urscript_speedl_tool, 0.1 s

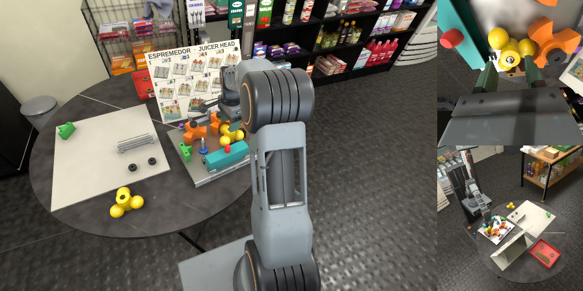R 42 536 583, 0 100 0, -48 0 88, 52. Base. Head -20 49. Camera 665, 0 75 66, 100 0 0

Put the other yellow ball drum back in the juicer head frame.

speedl(in_tool([0.151, -0.014, -0.053, 0.00, 0.00, 0.00]), a=5)
rq_move(104)
set_base([0.000, 0.000, 0.00])
set_head([0.00, 0.00])
